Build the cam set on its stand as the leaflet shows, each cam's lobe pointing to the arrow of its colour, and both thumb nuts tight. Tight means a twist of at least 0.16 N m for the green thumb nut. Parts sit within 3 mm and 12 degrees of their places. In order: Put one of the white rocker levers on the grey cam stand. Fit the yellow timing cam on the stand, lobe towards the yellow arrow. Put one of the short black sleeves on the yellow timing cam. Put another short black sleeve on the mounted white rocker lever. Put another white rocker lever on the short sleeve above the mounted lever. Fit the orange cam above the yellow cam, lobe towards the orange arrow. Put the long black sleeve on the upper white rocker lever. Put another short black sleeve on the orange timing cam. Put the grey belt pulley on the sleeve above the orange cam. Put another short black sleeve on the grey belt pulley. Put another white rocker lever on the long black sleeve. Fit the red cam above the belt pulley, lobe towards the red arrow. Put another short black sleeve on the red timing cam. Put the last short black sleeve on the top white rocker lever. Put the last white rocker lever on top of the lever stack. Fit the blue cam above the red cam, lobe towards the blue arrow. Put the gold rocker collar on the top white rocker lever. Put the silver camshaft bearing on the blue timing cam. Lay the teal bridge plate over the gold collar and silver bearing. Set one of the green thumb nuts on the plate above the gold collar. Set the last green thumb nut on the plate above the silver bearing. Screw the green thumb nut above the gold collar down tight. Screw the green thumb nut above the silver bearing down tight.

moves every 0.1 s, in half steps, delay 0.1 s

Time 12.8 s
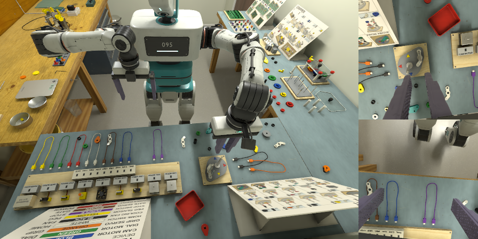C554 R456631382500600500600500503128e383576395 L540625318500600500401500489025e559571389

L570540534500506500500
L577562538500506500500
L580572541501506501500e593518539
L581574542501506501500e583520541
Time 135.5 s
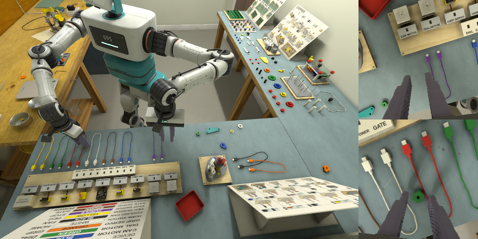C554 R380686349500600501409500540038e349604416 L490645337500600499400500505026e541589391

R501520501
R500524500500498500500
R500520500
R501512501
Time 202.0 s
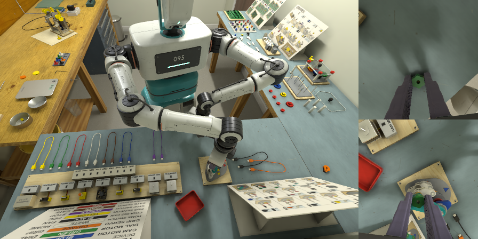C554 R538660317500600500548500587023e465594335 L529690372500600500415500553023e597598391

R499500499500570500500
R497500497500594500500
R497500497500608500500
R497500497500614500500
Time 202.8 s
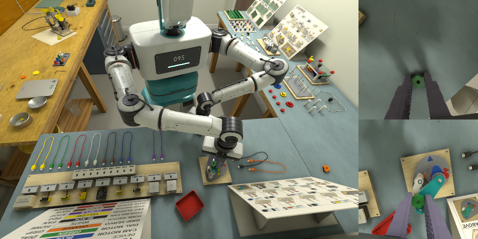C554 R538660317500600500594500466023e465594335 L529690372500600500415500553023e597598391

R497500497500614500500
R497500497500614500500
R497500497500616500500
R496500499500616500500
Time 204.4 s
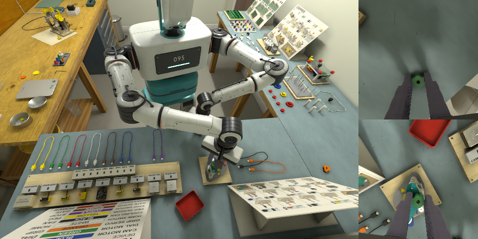C554 R538660316500600500421501561023e465591335 L529690372500600500415500553023e597598391

R499500499500610500510
R499500499500584500500
R499500499500552500500
R499500499500526500500
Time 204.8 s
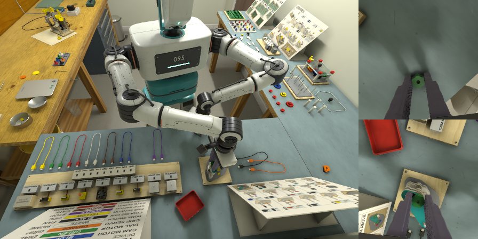C554 R538660316500600500479500598023e465590335 L529690372500600500415500553023e597598391

hold
hold
hold
hold
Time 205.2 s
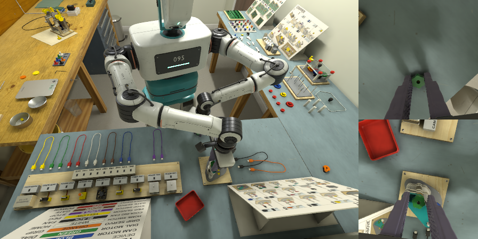C554 R538660316500600500486500599033e465590335 L529690372500600500415500553023e597598391

hold
R500500500500466500500
R500500500500432500500
R500502500500410500500
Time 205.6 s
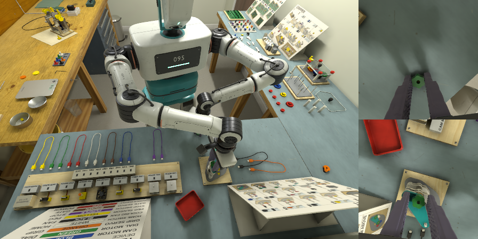C554 R538660316500600500469500595033e465590335 L529690372500600500415500553023e597598391

R500500500500396500500
R500500500500390500500
R500500500500390500500
R500500500499390501500
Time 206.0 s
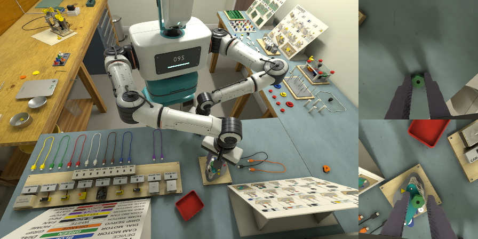C554 R538660316500600500410500544033e465591335 L529690372500600500415500553023e597598391

R500500500499388501500
R500500500500388500500
R500500500500390500500
R500500500500390500500
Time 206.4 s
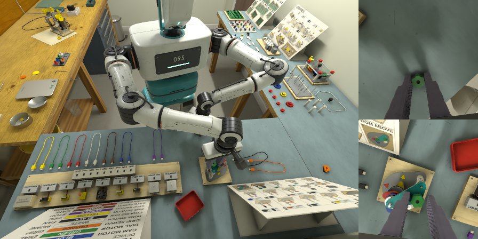C554 R538660316500600500408500462033e465592335 L529690372500600500415500553023e597598391

R500500500500390500500
R500500500500390500500
R500500500500388500500
R500500500500388500500
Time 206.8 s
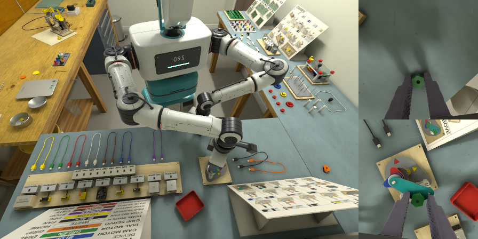C554 R538660316500600500468500405033e465593335 L529690372500600500415500553023e597598391

R500500500500390500500
R500500500499390501500
R499500499499390501500
R500502500501390501500
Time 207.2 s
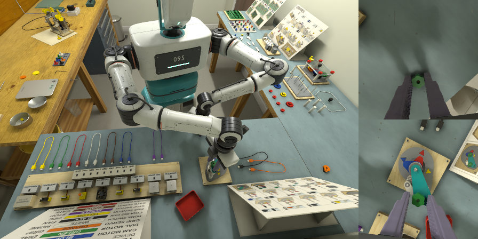C554 R538660316500600499550499414033e465593335 L529690372500600500415500553023e597598391

R500502500501390501500
R501500501500388500500
R501498501500388500500
R500500500500390500500
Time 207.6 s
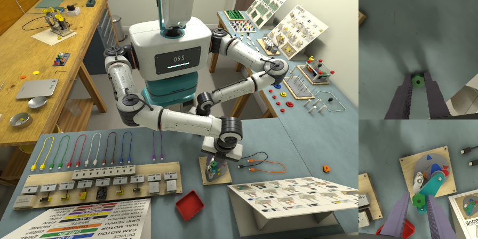C554 R538660316500600500598500481033e465594335 L529690372500600500415500553023e597598391

R500500500500390500500
R499500499500390500500
R499500499499394501467
R500500500499420501500
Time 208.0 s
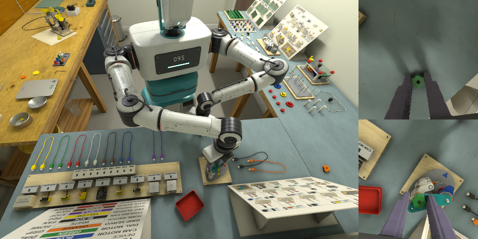C554 R538660316500600500579500561033e465595335 L529690372500600500415500553023e597598391

R500500500500450500500
R497500497500476500500
hold
hold
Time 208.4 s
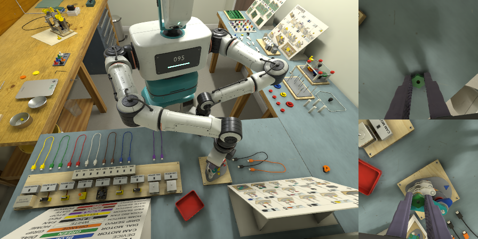C554 R538660316501600500555500584023e465595335 L529690372500600500415500553023e597598391

hold
hold
hold
R497500497500534500500
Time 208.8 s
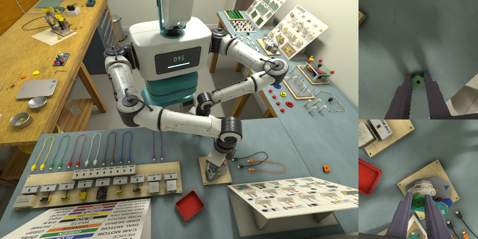C554 R538660316501600500555500584023e465595335 L529690372500600500415500553023e597598391

R497500497500568500500
R497500497500588500500
R497500497500602500500
R497500497500608500500
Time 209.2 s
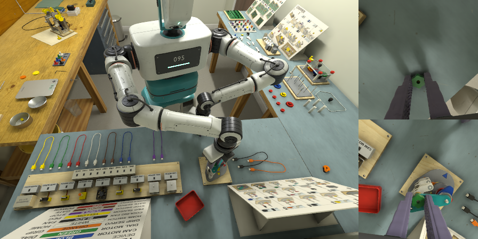C554 R538660316500600500589500546023e465595335 L529690372500600500415500553023e597598391

R497500497500608500500
R497500497500608500500
R497500497500610500500
R497500497500610500500
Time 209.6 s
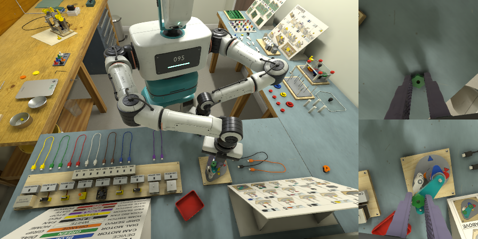C554 R538660316500600499594500467023e465594335 L529690372500600500415500553023e597598391

R497500497500608500500
R497500497500608500500
R497500497500610500500
R497500497500610500500
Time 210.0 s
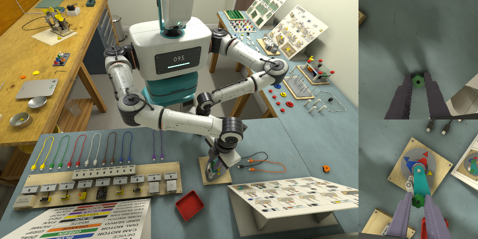C554 R538660316500600500541500409023e465594335 L529690372500600500415500553023e597598391

R497500497500608500500
R496500499500608500500
R496500499500610500500
R496500499500610500500e497488500
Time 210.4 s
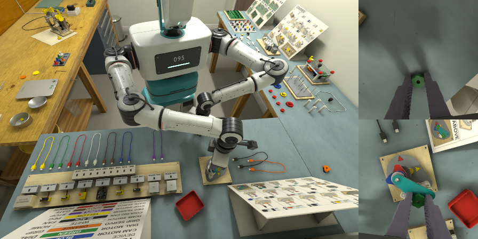C554 R538660316500600500462500408023e465594335 L529690372500600500415500553023e597598391

R496500499500608500500
R496500499500608500500
R496500499500608500500
R496500499500608500500
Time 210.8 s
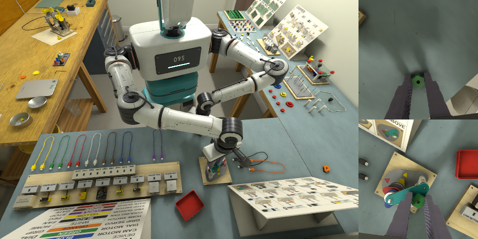C554 R538660316500600500407500465023e465592335 L529690372500600500415500553023e597598391

R496500499500610500500
R499500499500610500500
R499500499500604500500
R499500499500578500500
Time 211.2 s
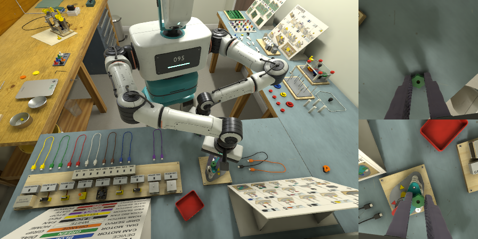C554 R538660316500600500410500544023e465591335 L529690372500600500415500553023e597598391

R497500497500550500500
R497500497500526500500
hold
hold
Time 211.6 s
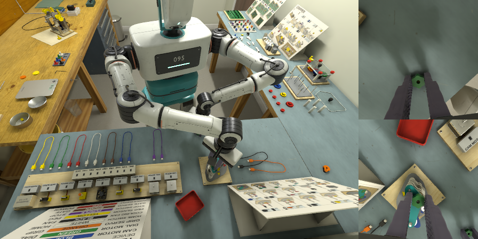C554 R538660316500600500429500570023e465591335 L529690372500600500415500553023e597598391

R499500499500524500500
R499500499500552500500
R499500499500568500500
R499500499500574500510
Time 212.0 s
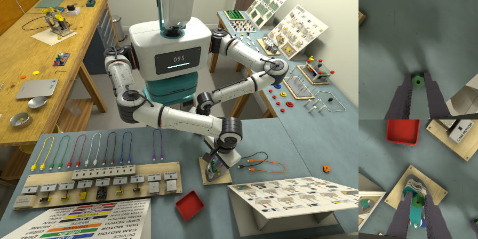C554 R538660316500600500449500586023e465591335 L529690372500600500415500553023e597598391

R499500499500560500500
R499500499500540500500
R499500499500520500500
hold
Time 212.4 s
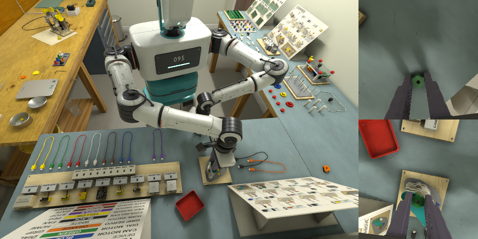C554 R538660316500600500486500599023e465590335 L529690372500600500415500553023e597598391

hold
hold
R499500499
hold
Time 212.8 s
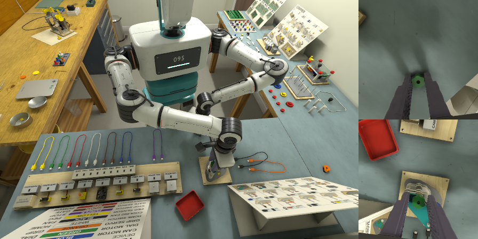C554 R538660316500600500487500599033e465590335 L529690372500600500415500553023e597598391

hold
R501500501500466500500
R500500500500430500500
R500500500500408500500
R500500500500396500500
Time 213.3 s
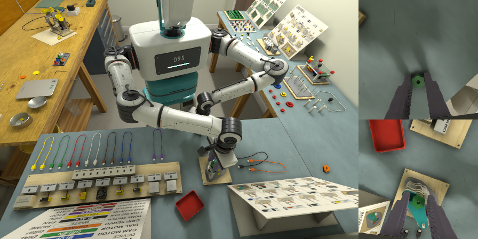C554 R538660316500600500461500592033e465590335 L529690372500600500415500553023e597598391

R500500500499390501500
R500500500499388501500
R500500500500386500500
R500500500500386500500
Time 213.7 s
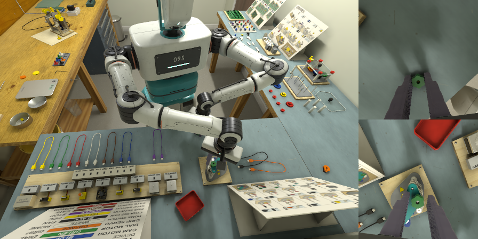C554 R538660316500600500406500534033e465591335 L529690372500600500415500553023e597598391

R500500500500388500500
R501500501500388500500
R500500500500388500500
R500500500500388500500
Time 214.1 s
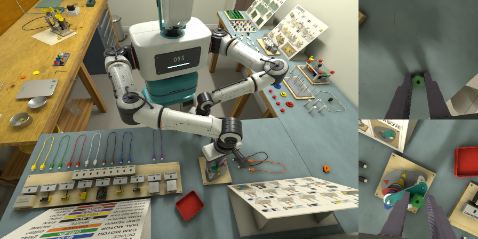C554 R538660316500600500413500450033e465592335 L529690372500600500415500553023e597598391

R500500500500388500500
R500500500500388500500
R500500500500388500500
R500500500500388500500
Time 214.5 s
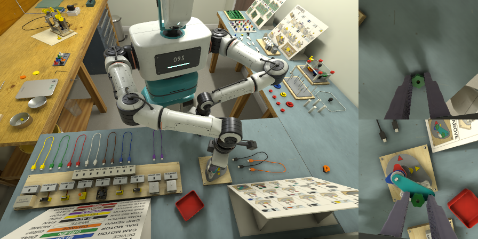C554 R538660316500600500482500402033e465593335 L529690372500600500415500553023e597598391

R499500499500388500500
R499502499499388501500
R500502500499388501500
R501500501501388501500
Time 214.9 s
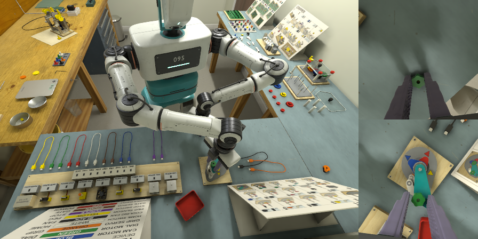C554 R538660316500600499563499422033e465594335 L529690372500600500415500553023e597598391

R501500501501388501500
R500500500500388500500
R500500500500386500500
R500500500500386500500
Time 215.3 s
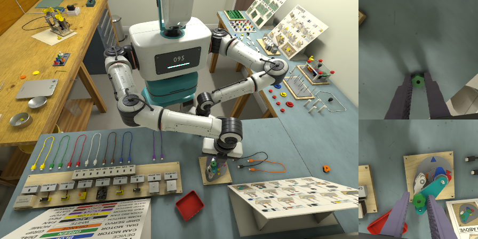C554 R538660316500600500600500497033e465594335 L529690372500600500415500553023e597598391

R500500500500388500500
R499500499500394500467
R499500499499420501500
R500500500499450501500
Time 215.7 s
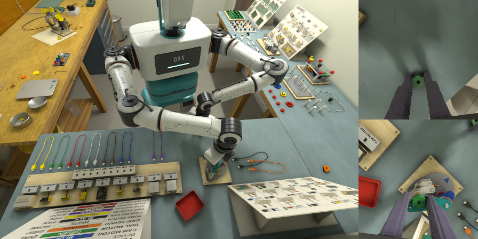C554 R538660316500600500568500573033e465595335 L529690372500600500415500553023e597598391

R501498501500474500500
hold
hold
hold
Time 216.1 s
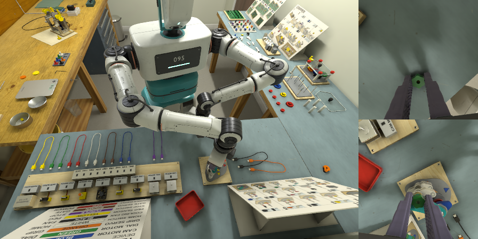C554 R538661316500600500548500588024e465595335 L529690372500600500415500553023e597598391

hold
R497498497500534500500
R497498497500568500500
R497498497500590500500
R497498497500604500500
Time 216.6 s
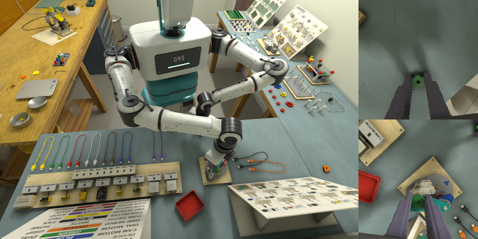C554 R538661317500600500574500567024e465595335 L529690372500600500415500553023e597598391

R497498497500610500500
R497498497500612500500
R497500497500612500500
R497500497500610500500
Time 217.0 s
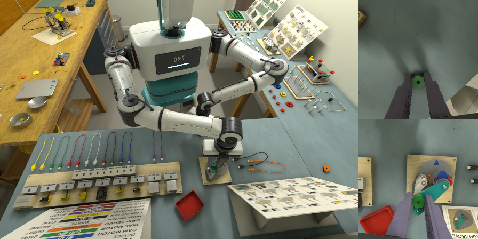C554 R538661317500600500600500491024e465595335 L529690372500600500415500553023e597598391

R497500497500610500500
R497500497500612500500
R497500497500612500500
R497500497500612500500
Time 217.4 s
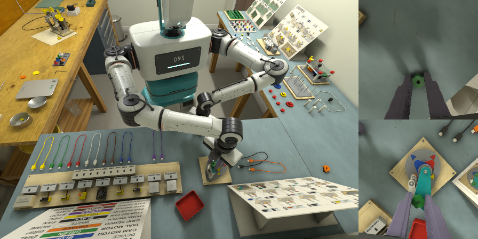C554 R538661317500600500560500420024e465594335 L529690372500600500415500553023e597598391

R497500497500612500500
R496500499500612500500
R496500499500610500500
R496500499499610501500
